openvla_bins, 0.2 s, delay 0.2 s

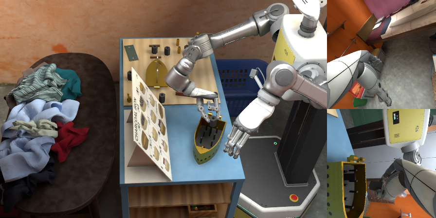R 207 38 1796, 28 96 5, 95 -28 13, 12, tips 15 30 134, 17 69 135, 7 49 68, -11 47 60. L 238 93 1302, -3 71 71, 72 -48 51, 104, tips 9 10 133, 25 -112 135, 7 -113 135, -11 -113 131. Base. Camera 1446, 3 -71 -71

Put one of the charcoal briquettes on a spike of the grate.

127 147 138 121 122 127 0 128 128 128 128 128 128 128 128 128 128 128 128 128 128 128 128 128 128 255 128 128 128 128 128 128 128 128 128 128 128 128 128 128 128
